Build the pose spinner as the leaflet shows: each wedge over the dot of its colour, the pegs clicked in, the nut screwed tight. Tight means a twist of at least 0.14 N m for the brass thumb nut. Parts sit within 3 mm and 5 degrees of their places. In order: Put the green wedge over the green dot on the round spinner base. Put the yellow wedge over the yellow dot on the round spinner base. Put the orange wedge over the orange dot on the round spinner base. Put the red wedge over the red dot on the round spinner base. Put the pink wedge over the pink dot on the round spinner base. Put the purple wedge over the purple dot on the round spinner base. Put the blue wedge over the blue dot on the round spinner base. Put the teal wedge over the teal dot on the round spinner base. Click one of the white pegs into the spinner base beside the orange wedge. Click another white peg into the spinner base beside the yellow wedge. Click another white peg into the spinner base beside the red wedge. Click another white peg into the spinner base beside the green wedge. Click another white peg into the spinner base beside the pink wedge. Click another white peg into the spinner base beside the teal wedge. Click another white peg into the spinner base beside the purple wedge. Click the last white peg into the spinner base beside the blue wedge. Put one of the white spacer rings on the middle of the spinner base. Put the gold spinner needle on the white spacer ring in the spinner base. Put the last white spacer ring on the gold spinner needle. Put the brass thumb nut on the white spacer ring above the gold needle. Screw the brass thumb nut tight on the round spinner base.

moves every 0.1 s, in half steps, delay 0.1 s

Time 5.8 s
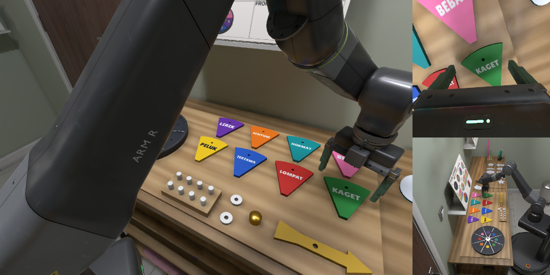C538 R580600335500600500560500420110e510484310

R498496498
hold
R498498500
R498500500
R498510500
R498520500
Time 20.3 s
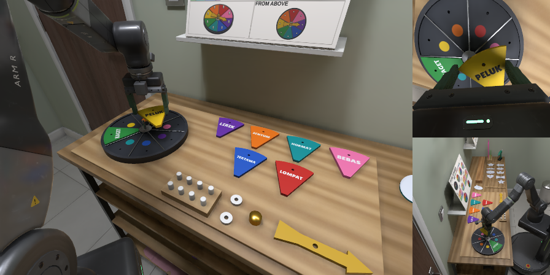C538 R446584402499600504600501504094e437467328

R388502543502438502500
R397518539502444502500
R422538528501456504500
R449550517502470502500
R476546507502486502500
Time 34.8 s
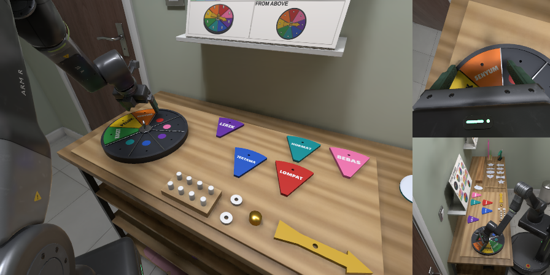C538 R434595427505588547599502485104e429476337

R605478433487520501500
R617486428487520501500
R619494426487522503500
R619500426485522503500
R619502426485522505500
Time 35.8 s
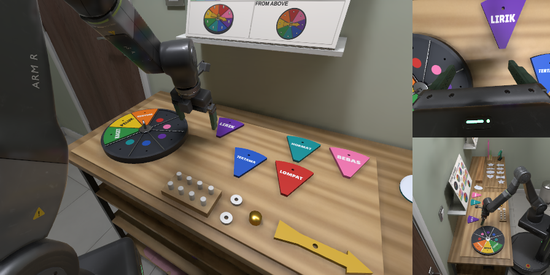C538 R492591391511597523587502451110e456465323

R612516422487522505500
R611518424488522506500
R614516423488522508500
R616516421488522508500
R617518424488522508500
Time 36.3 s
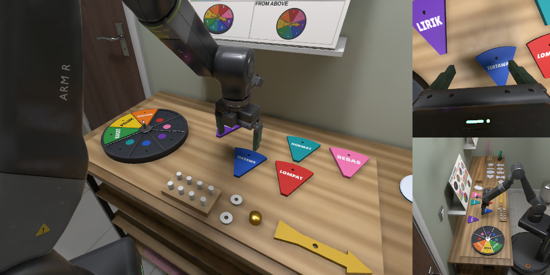C538 R522594371508599510575501434110e473468320

R613518427490522508500
R602518430492520508500
R578514446493514505500
R551510464495508503500
R524504485498504502500
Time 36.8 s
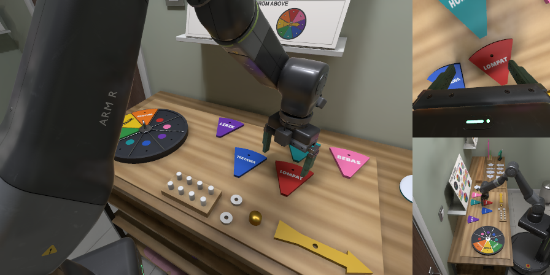C538 R549599353501600501562500421110e493475318

hold
hold
hold
hold
hold
R498498500
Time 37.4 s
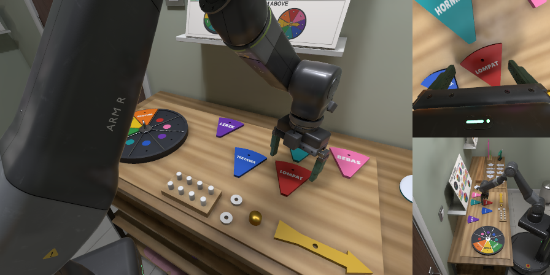C538 R553600351500600500560500420110e495476317

R496498499
hold
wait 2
R500508500
R500518500
R498524500
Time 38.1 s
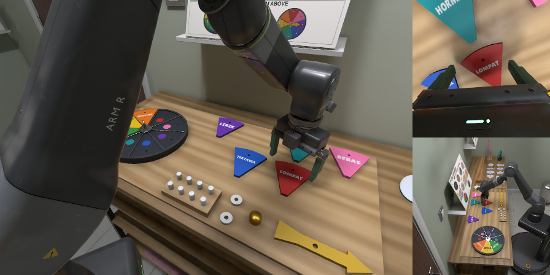C538 R552601351500600500560500420110e495477318

R498524498
R498516500
R498506500
hold
hold
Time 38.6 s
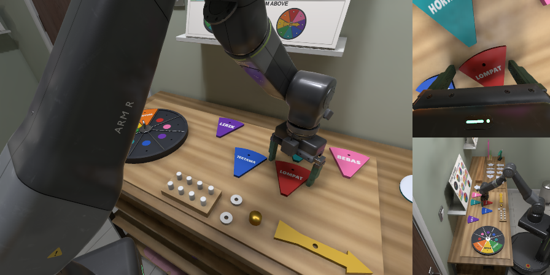C538 R552606351500600500560500420110e497479320

R498498498500500500476
hold
hold
hold
hold
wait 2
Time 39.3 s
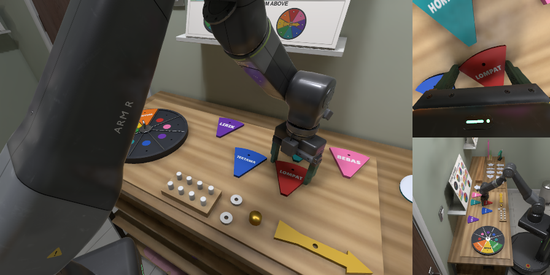C538 R552606351500600500560500420094e497479320

hold
R498488500
R495476503
R480462514
R459456530500500498500
R431462550
R411472568502500498500
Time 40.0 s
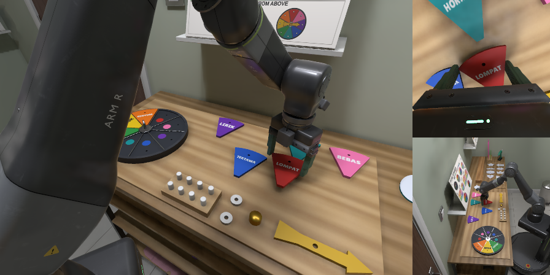C538 R548599354501600500560500420094e492475319

R399478578
R392480578
R392480580502500500500
R392484580504500501500
R392488578504500499500
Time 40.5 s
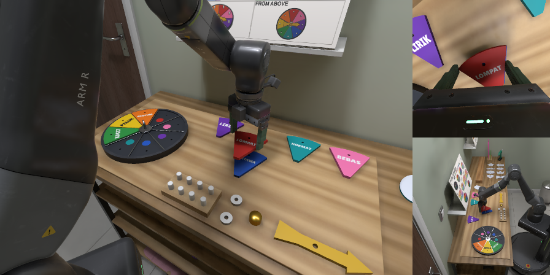C538 R522593375502600501560500420094e475471324

R392492578
R394496581
R394498581504500501500
R391500582
R390502582504500499500
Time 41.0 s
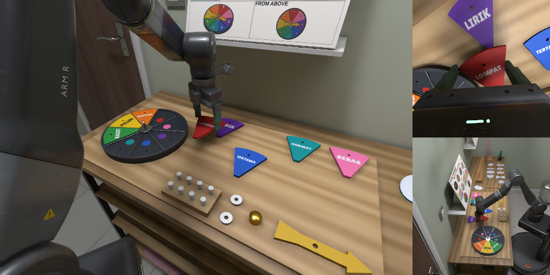C538 R493592397503600503560501420094e459472332

R391506584
R393508585
R396510579502498500500
R404512573
R427510553504500501500
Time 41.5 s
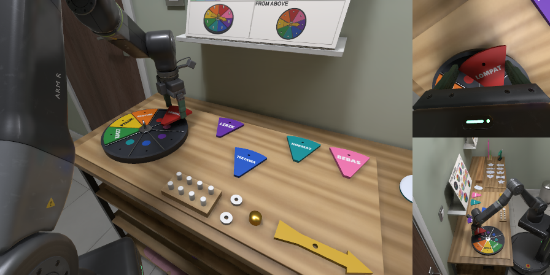C538 R465594419504600504560501420094e445480343

R454506533
R479502514502500500500
hold
hold
hold
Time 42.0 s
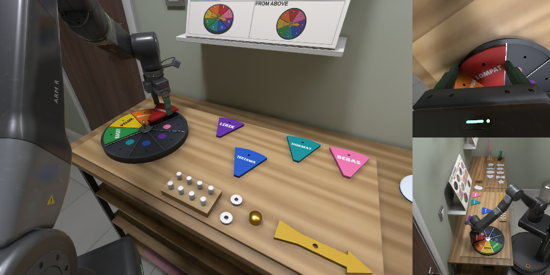C538 R453596428504600506560502420094e439485348

hold
hold
R502498498
hold
R501498496
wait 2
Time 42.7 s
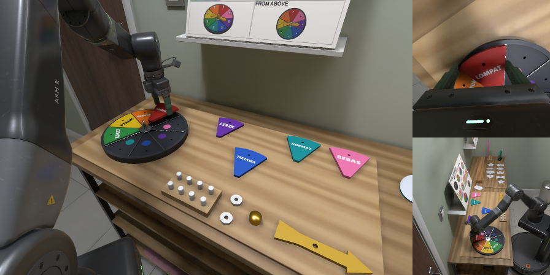C538 R453596428504600506560502420094e439485348

R502504498
R505510497
R503516497
R499516496
R497512495
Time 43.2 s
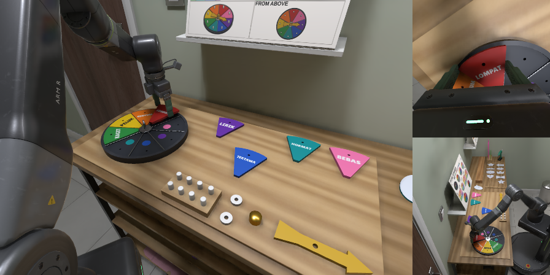C538 R454598427504600506560502420094e439486348

R497506495
R497502493
R497502493
hold
R498500498500500500514
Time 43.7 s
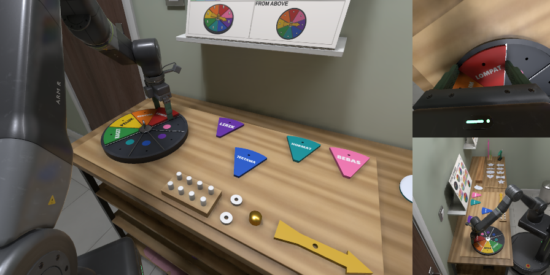C538 R453600426504600506560502420094e439486349

R498500498500500500510
hold
R498500498500500500500
hold
hold
hold
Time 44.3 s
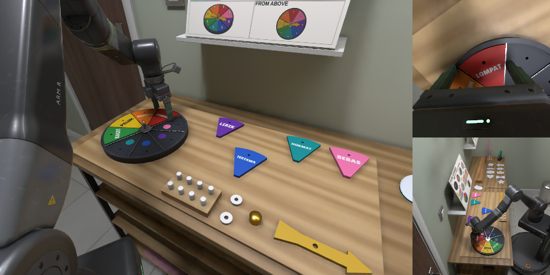C538 R453600426503600505560502420104e439486349

hold
R501488496
R505476495
R528466486502500498500
R553466475503500497506
R586472462504500493500
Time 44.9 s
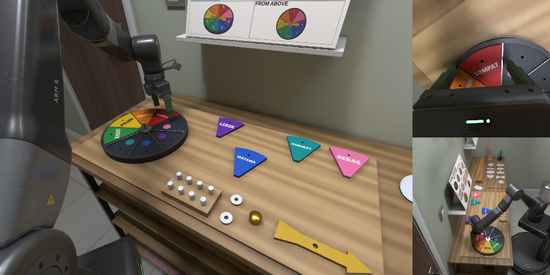C538 R455596425504600506560502420104e440484347

R611482451506500491500
R625486446506500491500
R629488447506500491500
R631494445507502489500
R632496443507502489500
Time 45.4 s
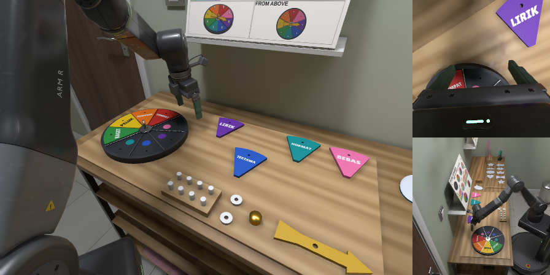C538 R484591413510599511561502421110e452476338

R630496443507500489500
R628496442507500489500
R624500442507500489500
R623502443507500489500
R623500443507500489500
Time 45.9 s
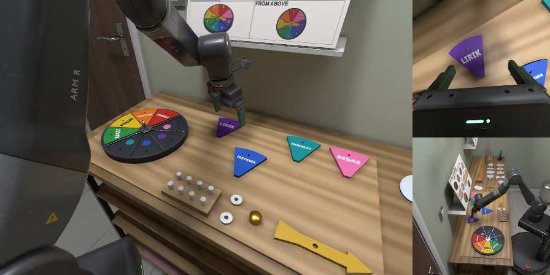C538 R518591398519597517561502420110e468473331

R625500444507502489500
R625500444507502489500
R624502442507500489500
R624506442507500489500
R626512442507500489500
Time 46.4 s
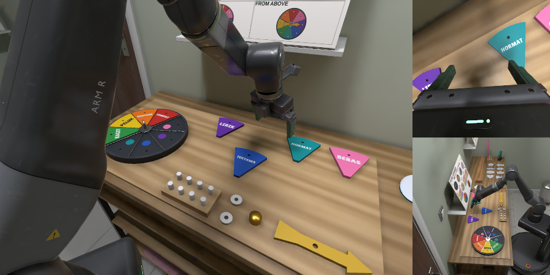C538 R552592384528593522560501420110e484475325

R625516446507502489500
R623516445507502489500
R618516448504500491500
R610514455504500491500
R584512465504500493500
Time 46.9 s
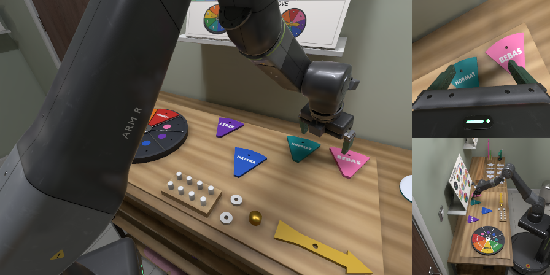C538 R585596369536589527560500420110e502483320

R555508475503500495500
R525502487
hold
hold
hold
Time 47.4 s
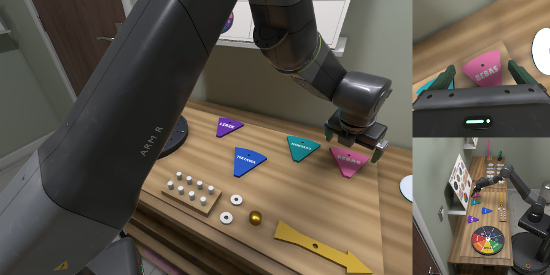C538 R598598364539588529560499420110e509488317

hold
hold
R496500499
R496500501
hold
hold
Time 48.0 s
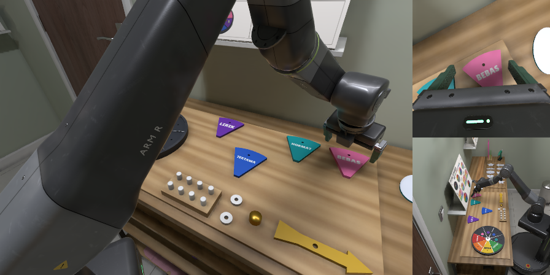C538 R598598364539587529560499420110e509488318

hold
R500508500
R500518502500502500500
R500526502
R498524500
R498516498
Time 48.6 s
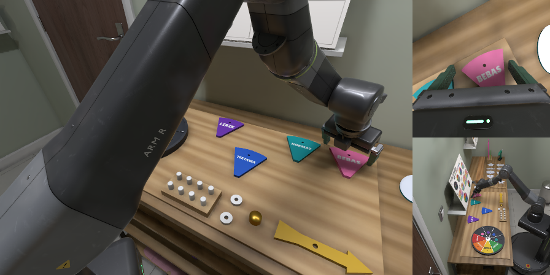C538 R598603365539588528560499420110e510490319

R498506498
hold
R500498500500500500476
R500498500
hold
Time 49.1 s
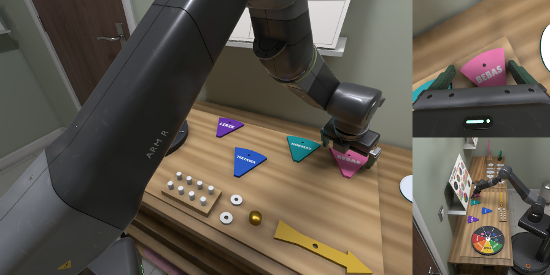C538 R598604365539588528560499420110e511491320

hold
hold
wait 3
R498488498
R496476501
R478462507502504498500
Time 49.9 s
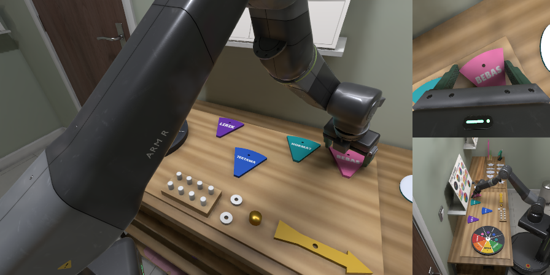C538 R598604365539588528560499420094e511491320

R453456516502508498500
R423460526500514498500
R396470534500518500500
R378480540502520500500
R373484544502522498500
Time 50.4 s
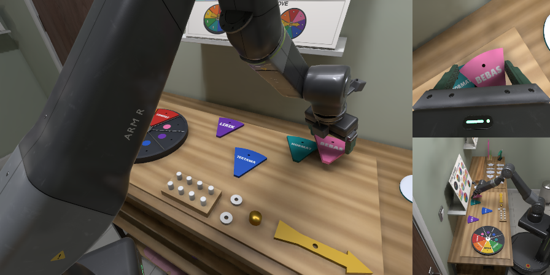C538 R583595370542587525552499414094e499481321

R373486544502524498500
R377484544502522498500
R377486544502522500500
R375490544502522500500
R373494544502522498500
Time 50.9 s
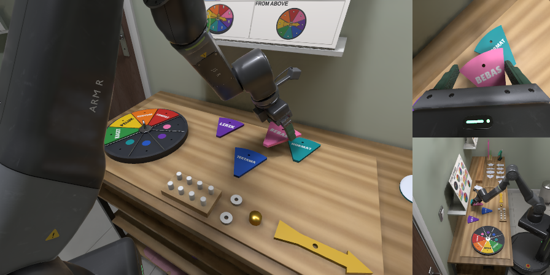C538 R550591382548586517533500406094e479474326

R376496542502524498500
R374500542502524500500
R373500544502522500500
R371502545500522500500
R371504545500522498500
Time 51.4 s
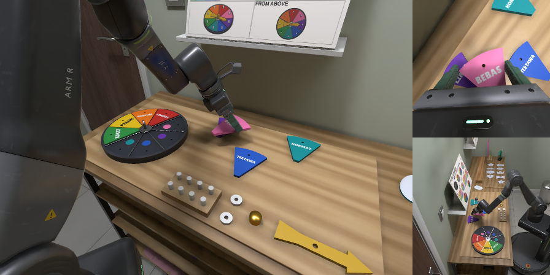C538 R516590394552585508513501401094e460473333

R371506545500522498500
R373506544502522500500
R380510541502522500500
R391514537500520498500
R418512527500514500500
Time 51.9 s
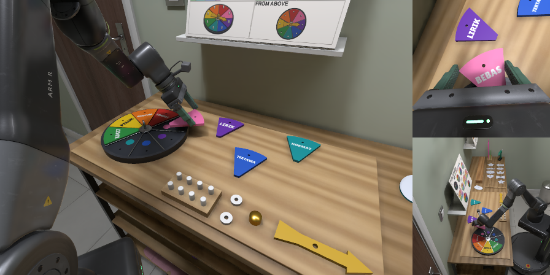C538 R482592406553585498492502400094e441479342

R447508517500508500500
R476504507
R492502500500502500500
hold
hold
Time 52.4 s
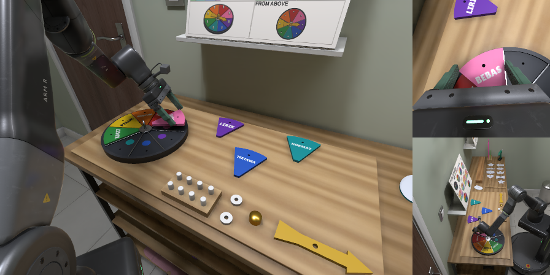C538 R469594411554584493485502401094e433484346

hold
hold
R502498498
hold
R502498498
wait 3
R501504496
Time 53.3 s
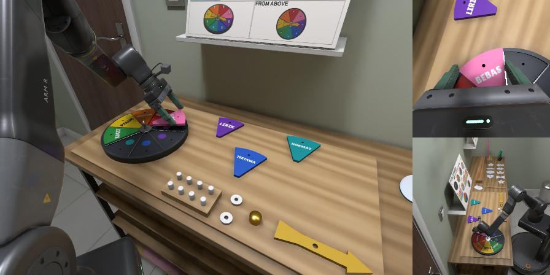C538 R470594411554584493485502401094e433484346

R501510494
R501516494
R501516496
R498512498502498502500
R497508497
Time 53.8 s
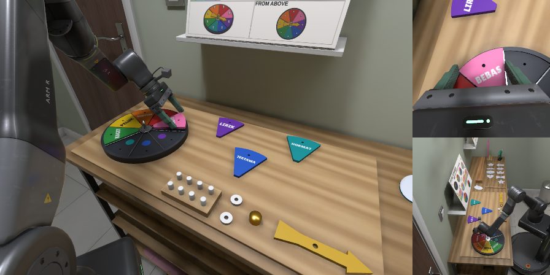C538 R470598410554584493485502401094e433485347

R495502495500500502500
R495502495
R497500497
R498500498500500500514
R498498498500500500510
hold
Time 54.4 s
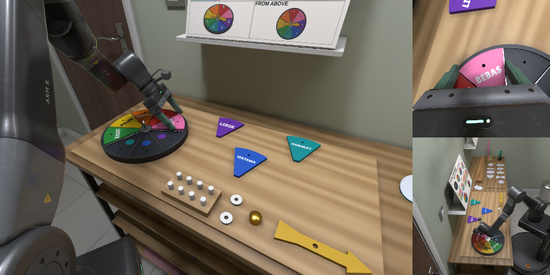C538 R469599410552585494485502401094e433485347

hold
hold
hold
hold
hold
R500488498
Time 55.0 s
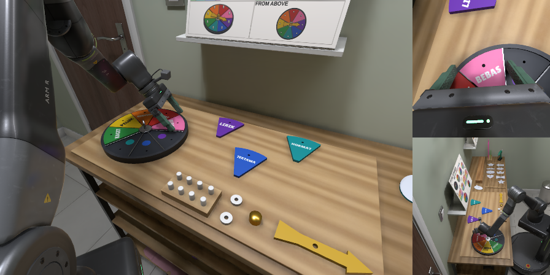C538 R469599410552585494485502401104e433485347

R505476497500498500500
R523466499500490502500
R547462502501480504506
R576474507501464506500
R602490510498450508500
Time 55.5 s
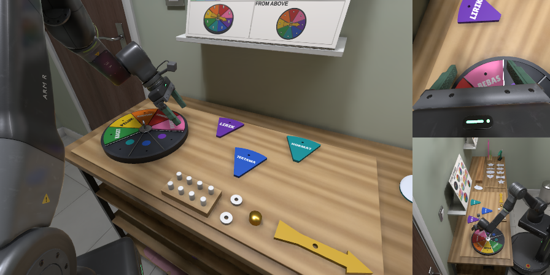C538 R475592410551586499496502400104e436481344

R619504510496442507500
R623512507496440507500
R618524506496442507500
R605530505497446505500
R579526503499460504500
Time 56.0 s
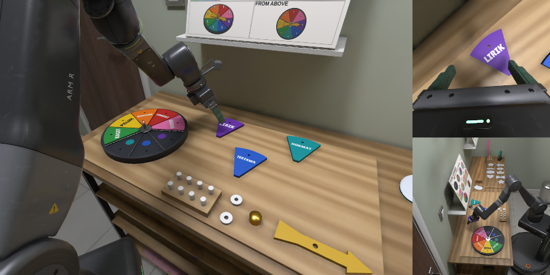C538 R506595413539590520546500411110e456478340

R551516501500474502500
R523506499500486500500
hold
hold
hold
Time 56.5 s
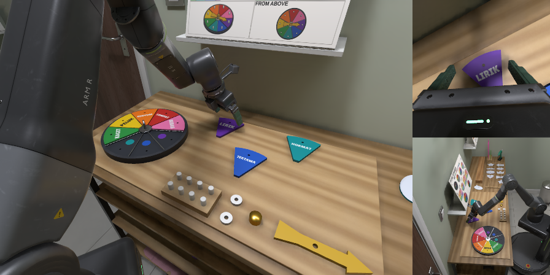C538 R515599413534590526561500421110e464481341

hold
hold
hold
R497498497
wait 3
R502508498
R502520498
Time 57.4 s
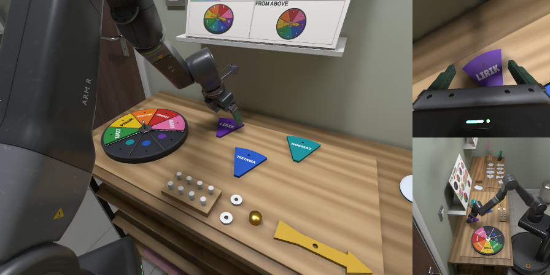C538 R515599413534590526560500420110e464481341

R500526500
R498524500
R498516500
hold
hold
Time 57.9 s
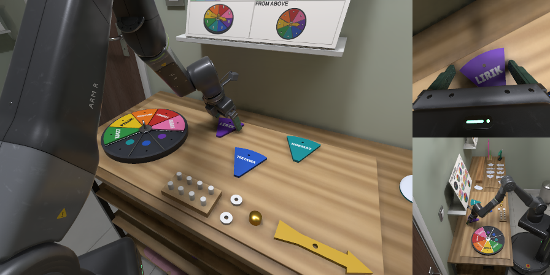C538 R515605414534590526560500420110e465484344

R500498498500500500476
hold
hold
R498498498
hold
hold
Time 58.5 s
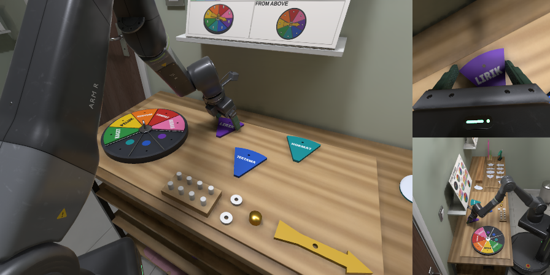C538 R515605414534590526560500420094e465484344

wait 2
R498486498500502500500
R497474495500504500500
R482460488500518500500
R466454478500534498500
R442456467502558498500
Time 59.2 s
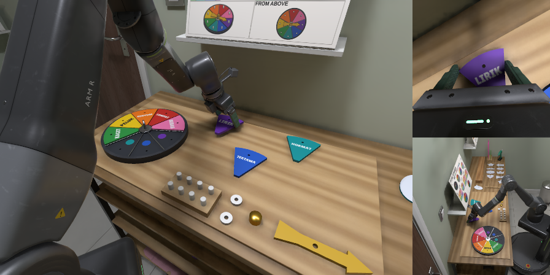C538 R514600413535591523556500417094e463481342

R424466454503576497500
R410476445501586496500
R404484442501590496500
R404492442501594496500
R404500442499592496500
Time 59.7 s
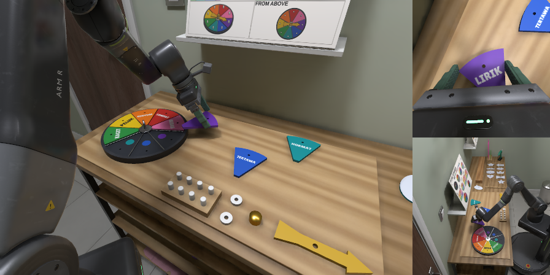C538 R494592401545589497492501400094e449476339

R405506446499588496500
R410510451498582498500
R429510462498564500500
R452508475498542500500
R476504487498522500500
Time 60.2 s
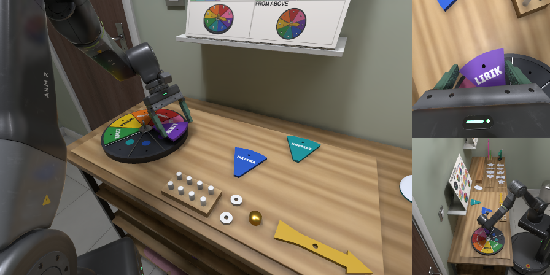C538 R471594388535587466426503433094e439479342

hold
R498500498
hold
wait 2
R502500498
hold
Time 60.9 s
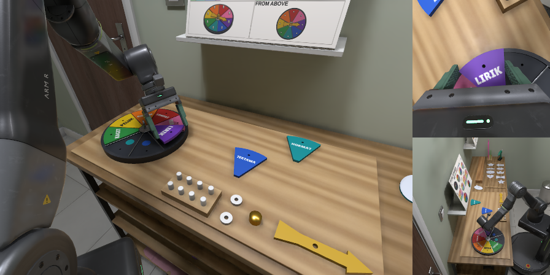C538 R468594387531587462420502440094e438480343

hold
hold
R500504498
R499510496
R499514496
R498514498
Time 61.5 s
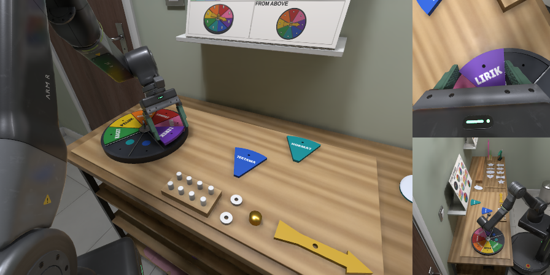C538 R468596386531587462420502440094e438480344

R498512502502500502500
R496508501
R496504501
R496502501
R496500501
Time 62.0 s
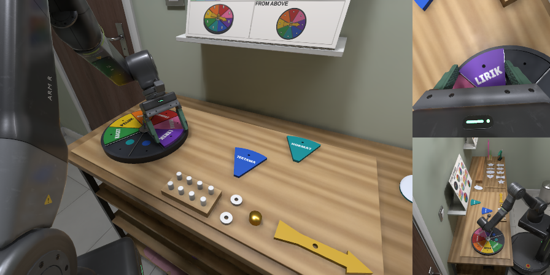C538 R467599387530587462420502440094e438482345

R498500500502500500514
R498500500502500500510
R500498498500500500500
R500498498
hold
